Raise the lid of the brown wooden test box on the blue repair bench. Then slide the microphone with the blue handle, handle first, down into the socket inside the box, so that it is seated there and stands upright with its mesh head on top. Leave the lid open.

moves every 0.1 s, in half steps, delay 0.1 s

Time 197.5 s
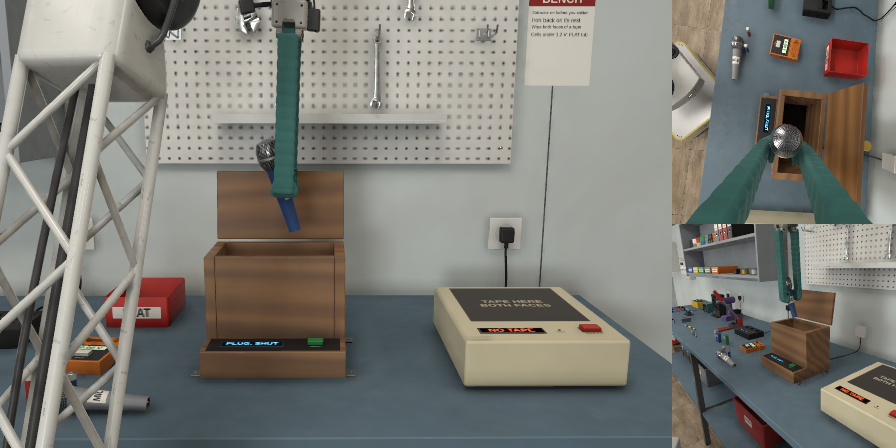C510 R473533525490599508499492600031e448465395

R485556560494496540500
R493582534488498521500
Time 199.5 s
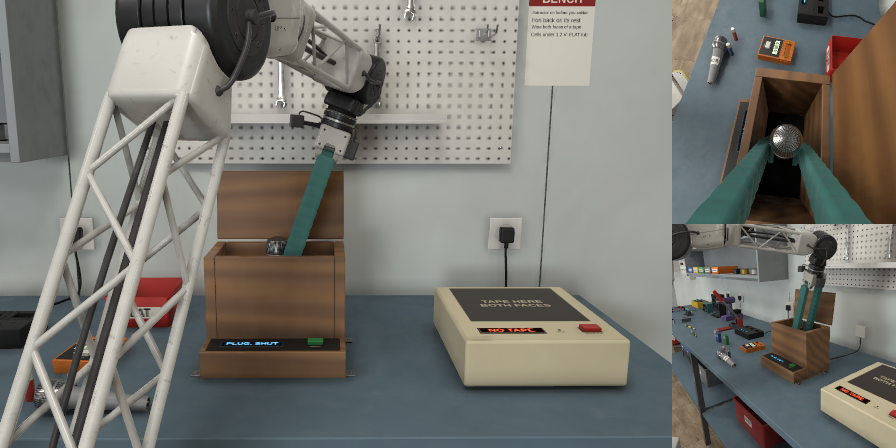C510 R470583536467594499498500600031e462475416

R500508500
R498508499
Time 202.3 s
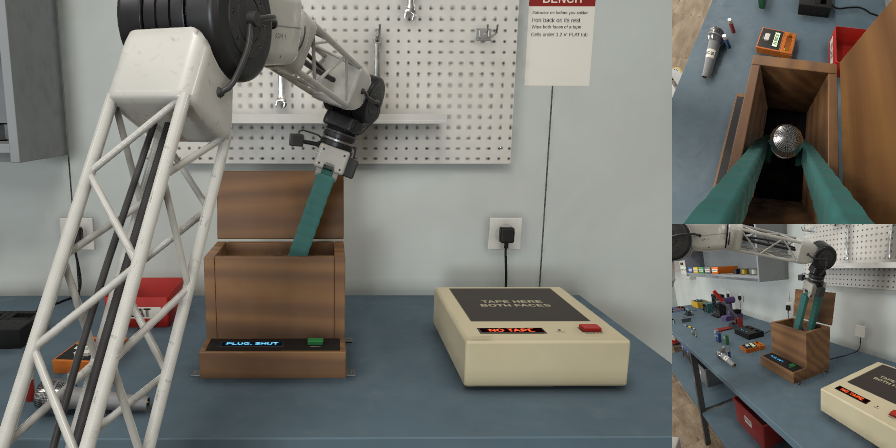C510 R470591536467594499498500600043e462476417

R507498500
R520498499
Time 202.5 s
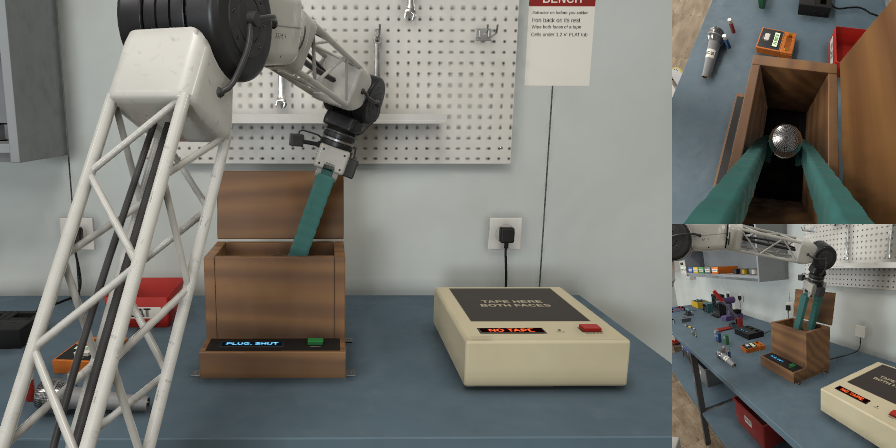C510 R470591536467594499498500600043e462476417

R529498501
R532498500
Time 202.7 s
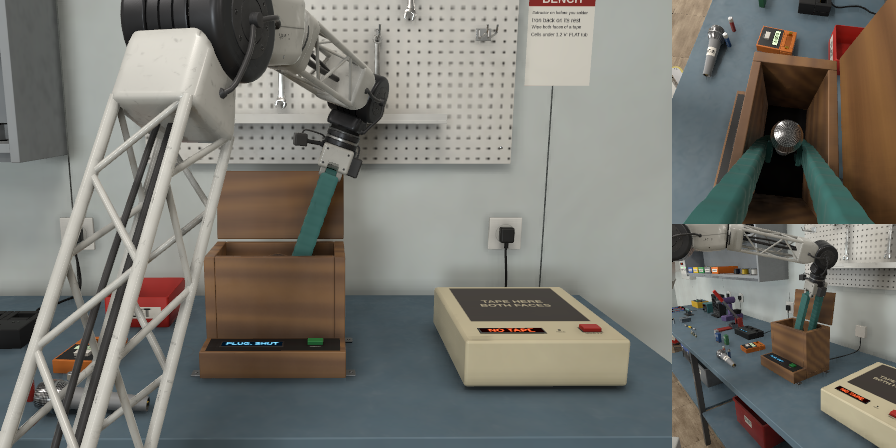C510 R473591536467594500498500600043e463476417

R529492501
R526484498
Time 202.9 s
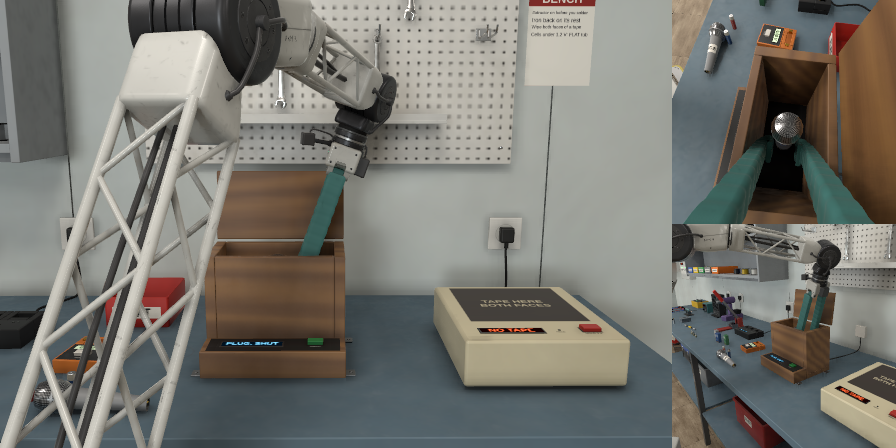C510 R476590536467594500498500600043e464477418

R522472501
R519460501
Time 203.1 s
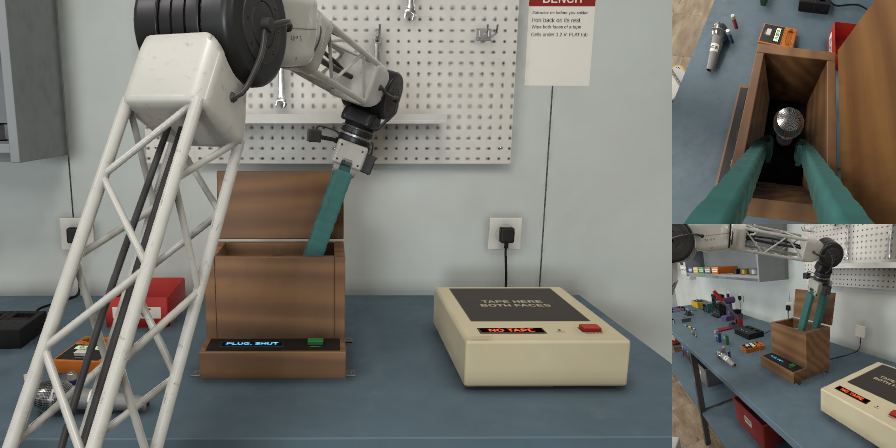C510 R479588536467594500498500600043e466477418

R520442499
R527422500
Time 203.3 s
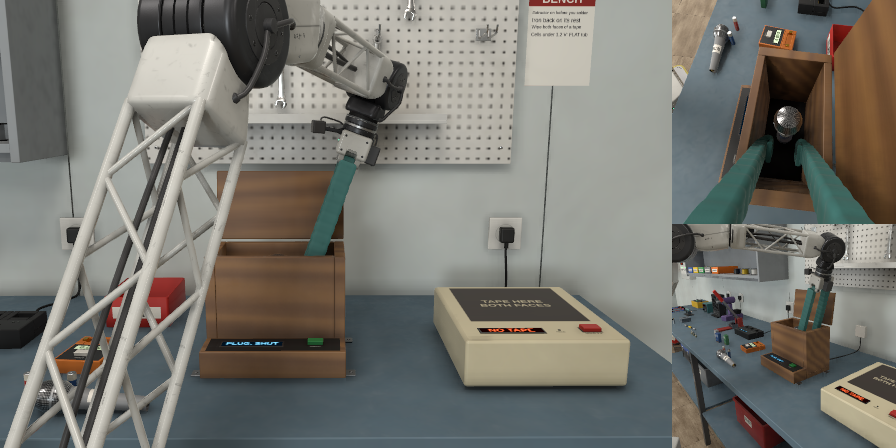C510 R481584537467594500498500600043e466477418

R533408501
R535404502
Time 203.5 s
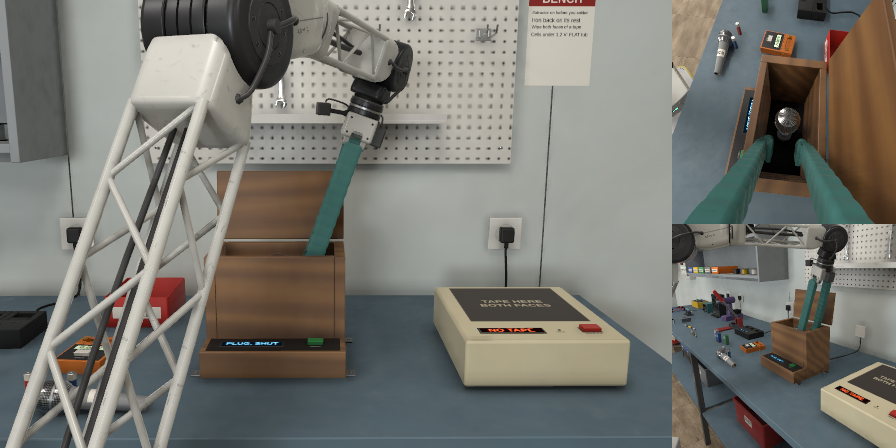C510 R484574537467594500498499600043e467478418

R535402495502500501527
R534404483507500500500
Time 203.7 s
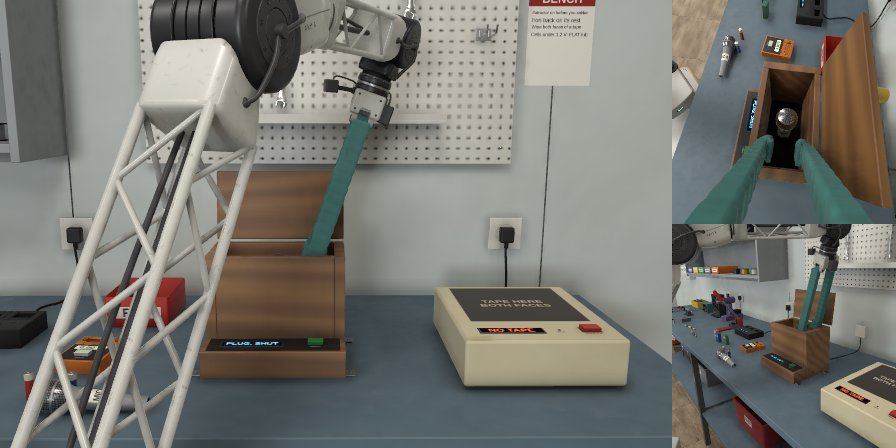C510 R488564537467595500498499600043e469479420

R534404473513500502500
R533406467518498503500
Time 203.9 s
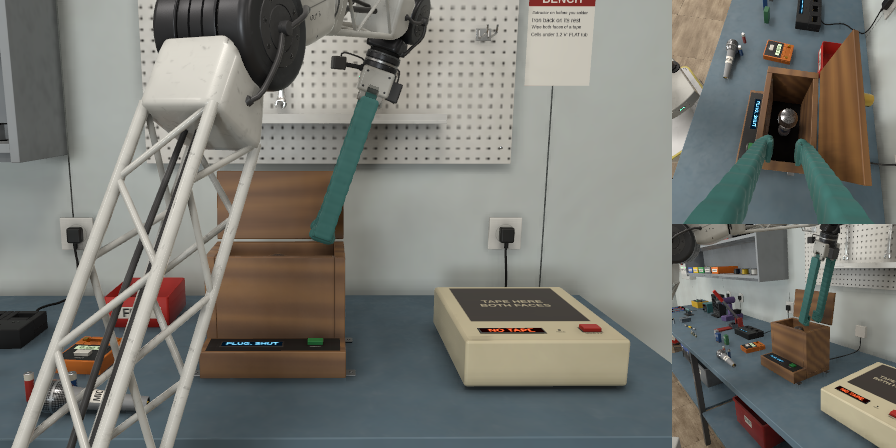C510 R491554535467594504498495600043e471478418

R531420470519498501500
R522438476514500500500
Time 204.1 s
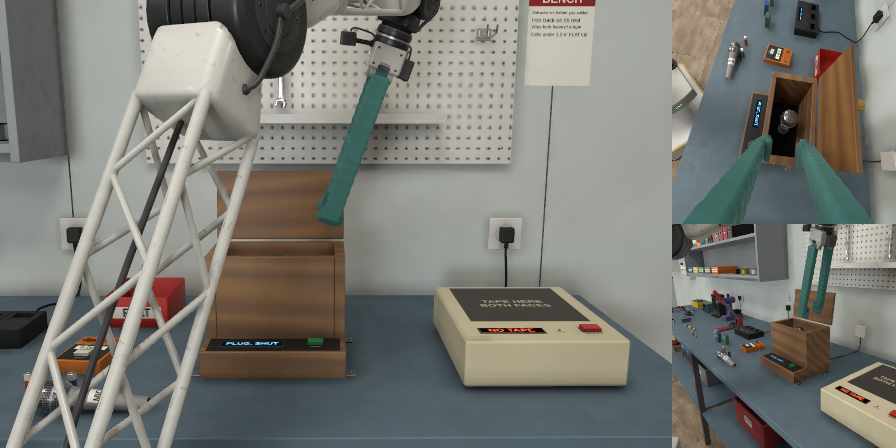C510 R495544531467594510497488599053e471475411

R513462485509500501500
R506484495
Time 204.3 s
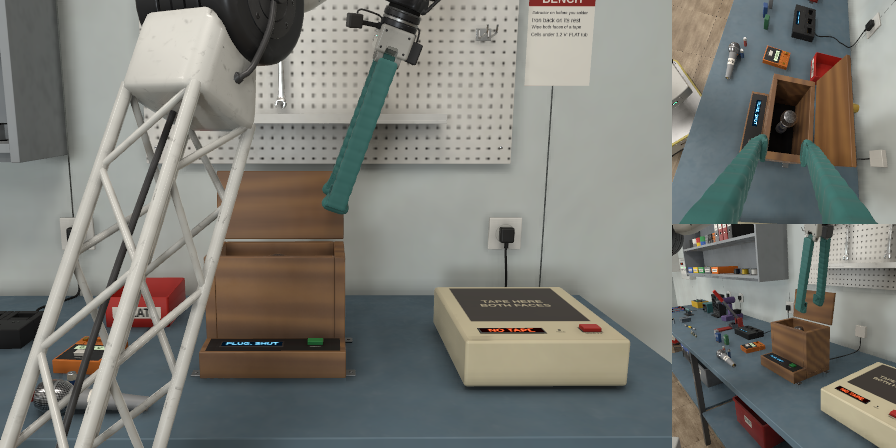C510 R497538529467593515498483599070e471472405

R501498498500500500500
R500502500
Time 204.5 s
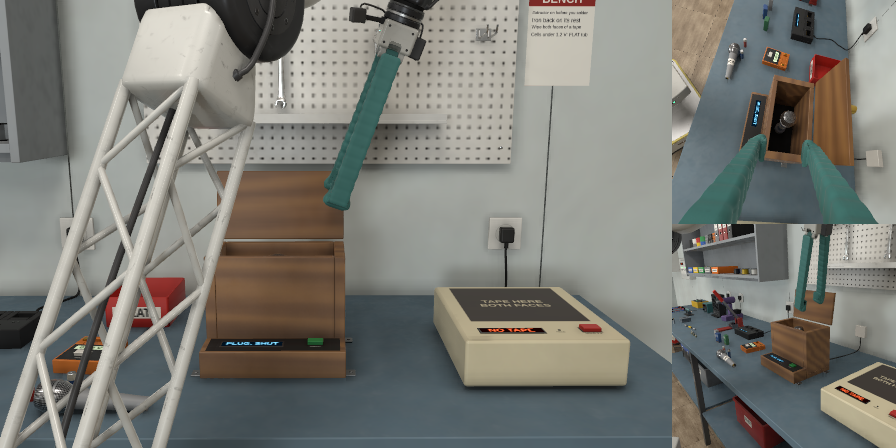C510 R497537529466593516498482598070e471472404

hold
hold
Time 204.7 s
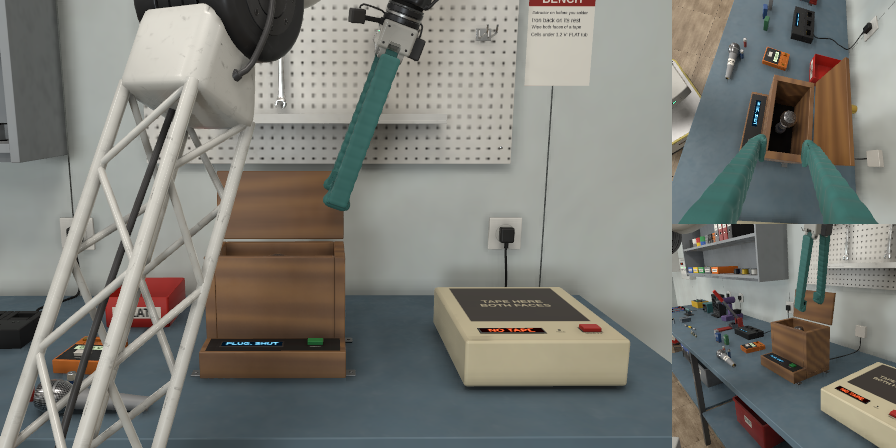C510 R497537528466593516498482598070e471472404

hold
hold
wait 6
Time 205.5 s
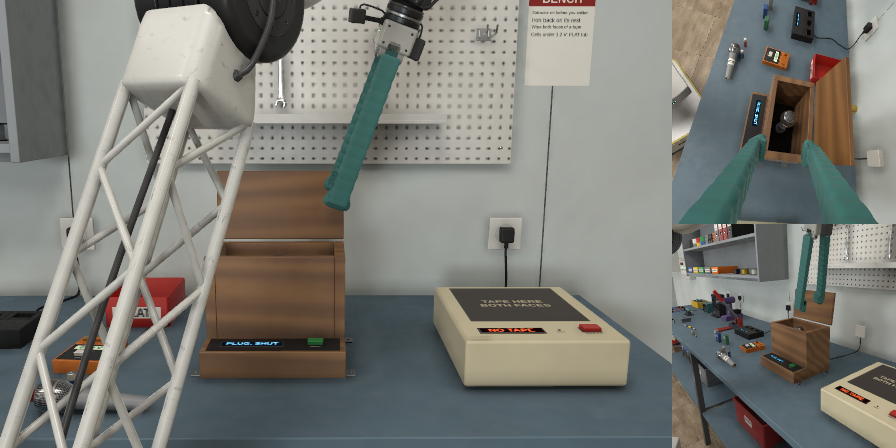C510 R497537528466593516498483598070e471472404

hold
hold
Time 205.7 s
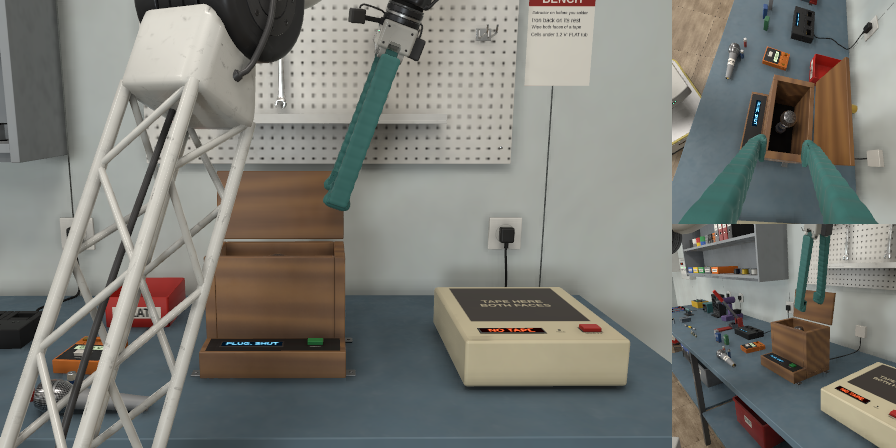C510 R497537528466593516498483598070e471472404

hold
hold
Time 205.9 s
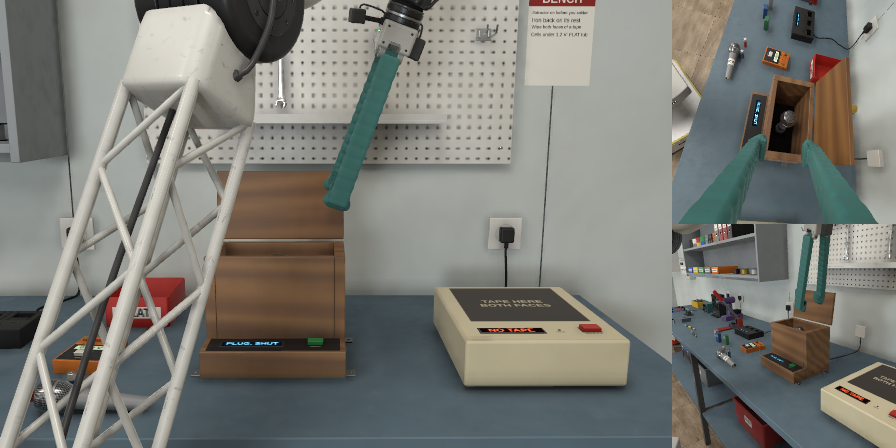C510 R497537528466593516498483598070e471472404

done
